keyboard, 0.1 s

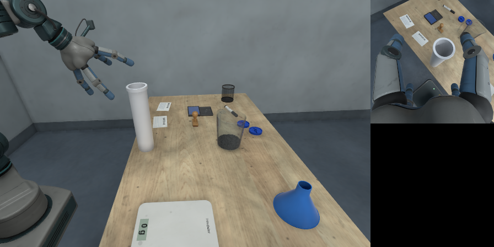R -271 189 662, 45 77 45, 26 37 -89, 160, tips 0 -93 158, 93 0 158, 0 93 158, -93 0 158. Camera 1421, -1 50 87, 100 3 0

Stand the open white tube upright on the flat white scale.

> d10 f3 s7 e1 j2
